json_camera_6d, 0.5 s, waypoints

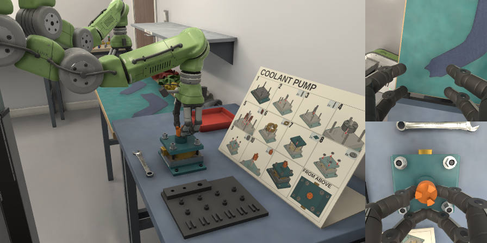R 12 27 938, -7 93 36, -36 -35 86, 19, tips 19 -17 146, 18 18 146, -18 5 145, -18 -4 145. L -276 -252 1447, 1 93 38, 86 -20 47, 55, tips 19 35 146, 18 -36 146, -18 -35 147, -18 35 146. Base. Camera 481, -1 -93 -38
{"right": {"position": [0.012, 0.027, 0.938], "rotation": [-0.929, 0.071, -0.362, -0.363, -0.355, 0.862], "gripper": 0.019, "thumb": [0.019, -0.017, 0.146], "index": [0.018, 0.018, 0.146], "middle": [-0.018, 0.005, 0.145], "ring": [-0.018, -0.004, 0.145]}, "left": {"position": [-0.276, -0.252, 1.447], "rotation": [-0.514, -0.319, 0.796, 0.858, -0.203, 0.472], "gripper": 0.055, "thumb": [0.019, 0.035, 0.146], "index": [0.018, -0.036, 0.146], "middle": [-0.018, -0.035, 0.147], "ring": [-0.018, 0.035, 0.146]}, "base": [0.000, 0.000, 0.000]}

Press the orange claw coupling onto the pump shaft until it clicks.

{"right": {"position": [0.011, 0.029, 0.940], "rotation": [-0.914, 0.085, -0.396, -0.400, -0.347, 0.848], "gripper": 0.004, "thumb": [0.019, 0.013, 0.129], "index": [0.018, -0.024, 0.119], "middle": [-0.018, -0.032, 0.117], "ring": [-0.018, 0.032, 0.117]}, "left": {"position": [-0.277, -0.252, 1.446], "rotation": [-0.514, -0.319, 0.796, 0.858, -0.204, 0.472], "gripper": 0.055, "thumb": [0.019, 0.035, 0.146], "index": [0.018, -0.036, 0.146], "middle": [-0.018, -0.035, 0.147], "ring": [-0.018, 0.035, 0.146]}, "base": [0.000, 0.000, 0.000]}
